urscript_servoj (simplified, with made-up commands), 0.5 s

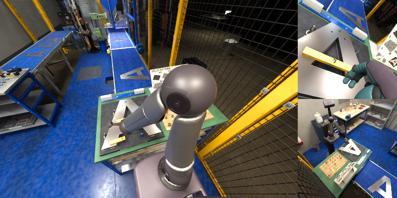R joints -12 13 27 136 100 -36 -57, 381 141 135, 1 0 -100, 96 -28 1, 42, tips 15 18 124, 24 76 125, 6 76 125, -10 40 66, -21 40 59. Torso joints 727. Base. Camera 18 131 764, 66 -20 -72, -29 -96 0
servoj([-0.2018, 0.2233, 0.4795, 2.3698, 1.7517, -0.6199, -1.0003])
rq_move(142)
set_thumb([0.015, 0.018, 0.124])
set_index([0.024, 0.076, 0.125])
set_middle([0.006, 0.076, 0.125])
set_ring([-0.010, 0.040, 0.066])
set_little([-0.021, 0.040, 0.059])
set_torso([0.727])
set_base([0.000, 0.000, 0.0000])

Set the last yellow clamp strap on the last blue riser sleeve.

servoj([0.0510, 0.2204, 0.2731, 2.3349, 1.7702, -0.5334, -1.0902])
